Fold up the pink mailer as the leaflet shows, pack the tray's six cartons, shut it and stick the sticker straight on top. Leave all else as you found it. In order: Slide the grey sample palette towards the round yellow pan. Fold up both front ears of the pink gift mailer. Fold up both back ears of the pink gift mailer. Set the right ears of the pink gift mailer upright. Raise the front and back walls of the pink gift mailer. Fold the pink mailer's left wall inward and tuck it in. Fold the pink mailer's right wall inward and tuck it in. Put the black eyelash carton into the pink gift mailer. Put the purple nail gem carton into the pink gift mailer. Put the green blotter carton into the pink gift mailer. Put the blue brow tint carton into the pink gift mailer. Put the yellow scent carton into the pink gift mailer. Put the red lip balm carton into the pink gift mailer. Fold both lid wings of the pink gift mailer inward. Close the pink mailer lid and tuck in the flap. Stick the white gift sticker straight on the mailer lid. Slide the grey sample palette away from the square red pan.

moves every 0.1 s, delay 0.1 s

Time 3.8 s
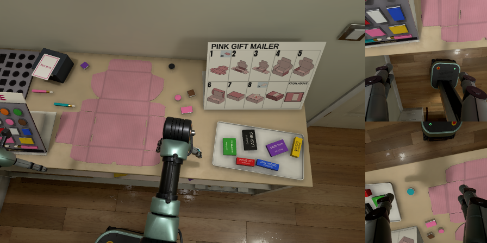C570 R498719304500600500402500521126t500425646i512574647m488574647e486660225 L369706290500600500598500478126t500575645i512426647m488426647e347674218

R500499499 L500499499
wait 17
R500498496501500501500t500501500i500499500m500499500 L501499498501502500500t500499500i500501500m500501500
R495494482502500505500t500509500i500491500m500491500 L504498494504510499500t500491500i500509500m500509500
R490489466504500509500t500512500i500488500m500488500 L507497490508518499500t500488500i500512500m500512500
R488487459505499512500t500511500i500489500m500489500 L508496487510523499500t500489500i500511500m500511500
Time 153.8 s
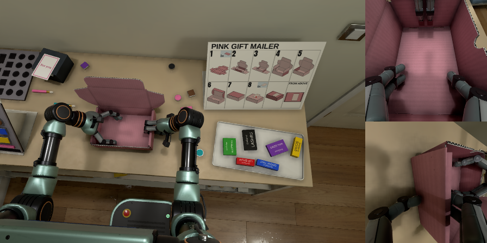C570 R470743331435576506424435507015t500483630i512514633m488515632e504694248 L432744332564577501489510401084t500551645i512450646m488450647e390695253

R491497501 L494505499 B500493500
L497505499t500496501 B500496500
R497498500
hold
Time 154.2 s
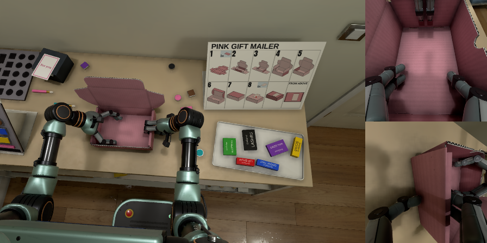C570 R470743331435576506424435507015t500483631i512514633m488515632e504694248 L432744332564577501489510401084t500551646i512450646m488450647e390695253

hold
R500499499500500500500 L509493499501500500500
L518488498501500499500m500501500
L527489498502500494500t500499500
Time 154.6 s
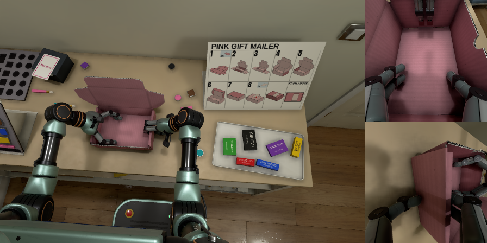C570 R470743331435576506424435507015t500483630i512515633m488515632e504694248 L433744332563577500489510401082t500549646i512451646m488450647e391695253

L531494496501500489500t500502499
L532497496500501485500m500499500
L530500496499502484500m500499500
R500500500 L521505498499501489500t500501500
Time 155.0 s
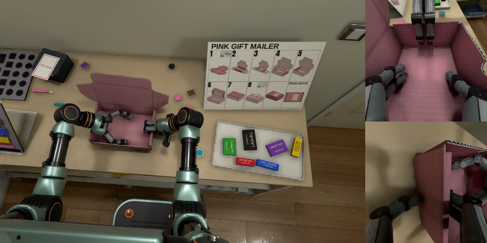C570 R470743331435576506424435507013t500484631i512514632m488515631e504694248 L446741331574567500490512401082t500549646i512451646m488451646e397695252

L513509498500500494500t500501500
L506512498500500497500
L503512498
L501508499m500501500
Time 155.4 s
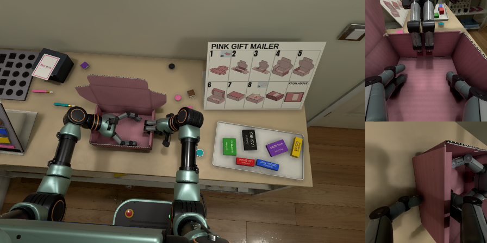C570 R470744331436576506424435507014t500484630i512515632m488516632e504694248 L453744330581558499490512401083t500550645i512451646m488450646e399695254

hold
hold
L500490498501500499500t500503500i500497500m500498500
L500475498501500498500m500497500
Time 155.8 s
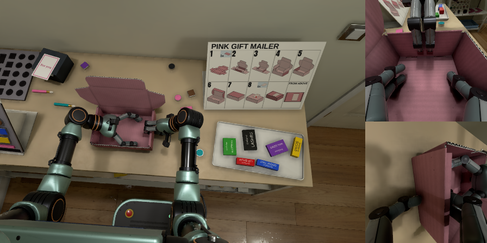C570 R470744331436576506424436507015t500483631i512515633m488515632e504694248 L453745331582558498490511401084t500551645i512450646m488451646e399695255

L501465499501499497500t500503500i500498500
L502465499500499496500
L508468499499500493500
L515470499499501490500t500499500
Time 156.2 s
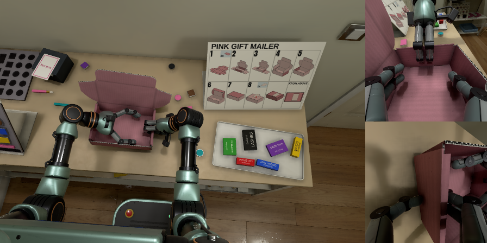C570 R470743331435576506424435507012t500485630i512514631m488514631e504694248 L454733330584555499491512401089t500554645i512448647m488448646e399695252

L525476498499501487500t500499500
L531482497499502485500
L522489497500501489500
hold
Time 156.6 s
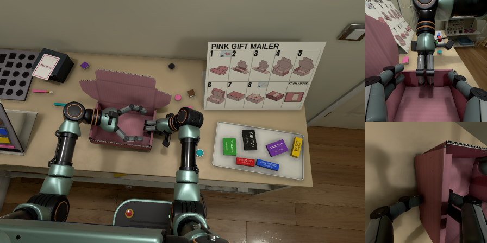C570 R470743331435576506424435507012t500485630i512514631m488514631e504694248 L463723330592539497492512401088t500553645i512448647m488448646e403695253

hold
hold
L507507499500501498500
L514514498499502496500
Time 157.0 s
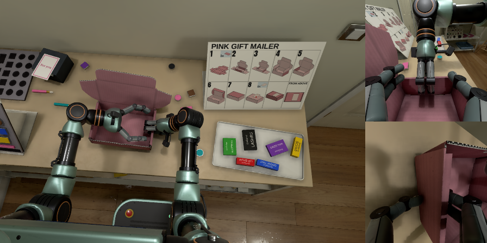C570 R470743331436576506424435507012t500485630i512514631m488514631e504694248 L465722330594535497492512401088t500553645i512448647m488448646e404695253

L512515499499501496500
L505511500
L501510499
L499509498
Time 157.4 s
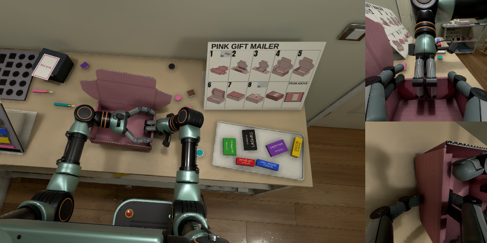C570 R470744331435576506424435507012t500485630i512514631m488514631e504694248 L470727330595531495491512401088t500553645i512448647m488448646e405694255

L498509498
L498510499
L498513498m500501500
L498515498
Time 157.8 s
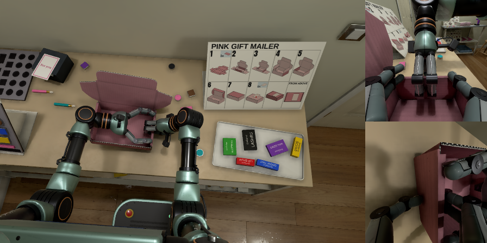C570 R470744331436576506424435507012t500485631i512513631m488514631e504694248 L469729329595530495491511401088t500553645i512448647m488447646e405694256

L498516498m500501501
Lt500500501
hold
hold
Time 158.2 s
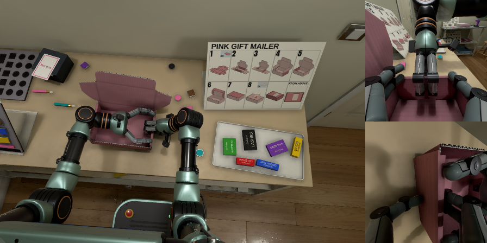C570 R470743331436576506424435507012t500485631i512513631m488514631e504694248 L469729330596528495491511401088t500553645i512448647m488448647e404693258

Rt500502499i500498499m500498499 L498508497
R500499501t500499500i500499500m500499500 L497500497
Rt500498500i500502500m500502500 L497493498
R500499501500500499500t500497500i500503499m500503499 L496486498
Rt500496500i500504499m500504499 L494480498502500501500
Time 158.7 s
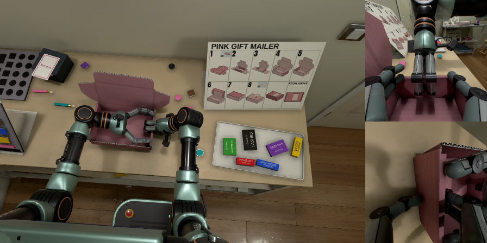C570 R470744332435576506424435507014t500484630i512514632m488514632e504694248 L468729329595531495491511401088t500553646i512448647m488448647e404694256

R499498499t500492500i500508499m500507499 L490479498501500503500
R499496498t500484499i500515499m500515499 L481479501501499506500m500500499
R499494499t500488499i500512499m500512499 L471480502501499510500
R498493499t500493500m500508500 L466481502501499511500
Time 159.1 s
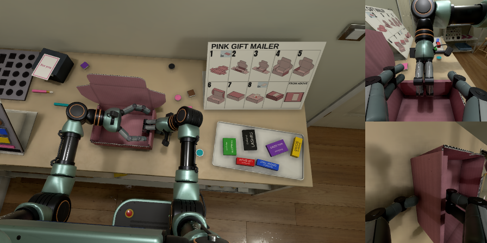C570 R470743332436577506424436507031t500475630i512523631m488523631e503694248 L464720330593536496491512401088t500553646i512448647m488448647e402695254

R497492499t500499500m500502500 L465481503501499511500
R498488499 L461483503501499512500
R500483499 L458485502501499511500
R501477499 L454487503501499511500
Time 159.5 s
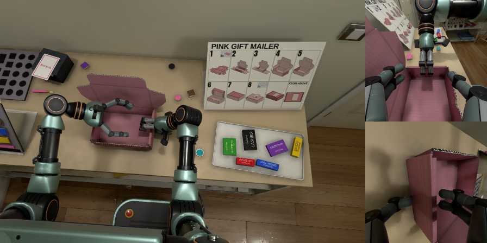C570 R469739332436577506424436507045t500468630i512530630m488530630e502694248 L448713331586551498491512401088t500553646i512448647m488448646e392695255

R502472499 L450489503502500511500
R505472497 L452492501505505510500
R508476495500499499500 L457495498509510509500
R510482492 L468498494514517508500
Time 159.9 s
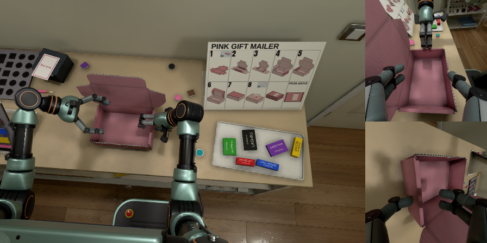C570 R470729331436577506424436507045t500469630i512530630m488530630e502694248 L427709333576564500487514402088t500553646i512448647m488448646e375692257

R512487490499500498500 L478502492517523507500
R513491489499500498500 L484504491518525506500
R513492490500500498500 L485504492518525505500
R512492489500500498500 L485504491518524505500
